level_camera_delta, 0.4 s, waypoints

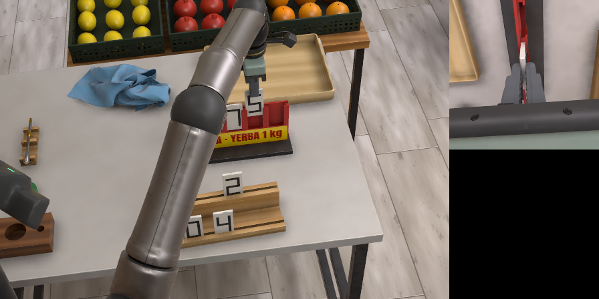R 5 1162 1256, 2 100 0, 11 0 -99, 5. Camera 1356, -4 74 68, 100 6 0

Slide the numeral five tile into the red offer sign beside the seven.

R501537500500501502495
